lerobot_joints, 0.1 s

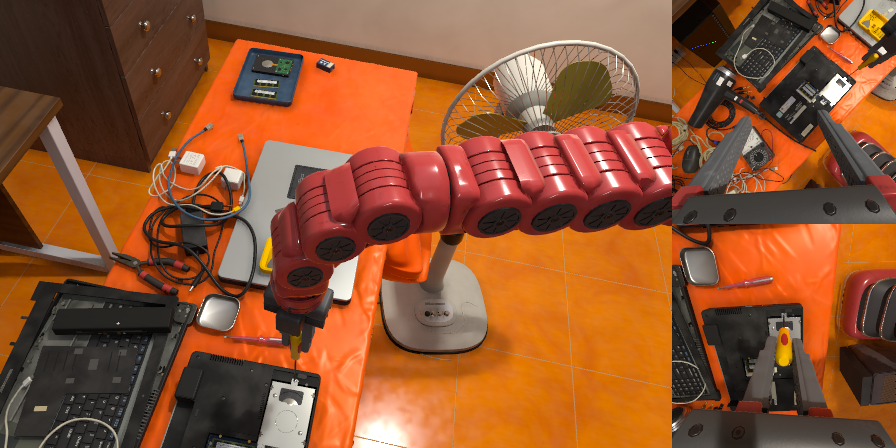R joints 43 31 -32 0 2 -30 -63, 666 -123 183, 1 2 -100, -99 12 0, 18. L joints 56 29 -33 12 13 -37 155, 710 160 399, 33 -29 -90, -65 -76 1, 80. Torso joints 725. Camera 595 193 902, 6 -60 -80, -98 -20 7
{"right_j1.pos": 43.4, "right_j2.pos": 30.5, "right_j3.pos": -31.8, "right_j4.pos": -0.3, "right_j5.pos": 2.5, "right_j6.pos": -29.6, "right_j7.pos": -63.2, "right_grip.pos": 22, "left_j1.pos": 56.3, "left_j2.pos": 29.2, "left_j3.pos": -32.6, "left_j4.pos": 11.6, "left_j5.pos": 12.6, "left_j6.pos": -37.5, "left_j7.pos": 155.0, "left_grip.pos": 100, "t1.pos": 724.6}

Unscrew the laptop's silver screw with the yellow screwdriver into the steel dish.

{"right_j1.pos": 40.1, "right_j2.pos": 30.4, "right_j3.pos": -29.6, "right_j4.pos": -0.3, "right_j5.pos": 2.2, "right_j6.pos": -29.8, "right_j7.pos": -107.1, "right_grip.pos": 1, "left_j1.pos": 56.2, "left_j2.pos": 29.2, "left_j3.pos": -32.5, "left_j4.pos": 11.6, "left_j5.pos": 12.8, "left_j6.pos": -37.5, "left_j7.pos": 155.0, "left_grip.pos": 100, "t1.pos": 724.4}
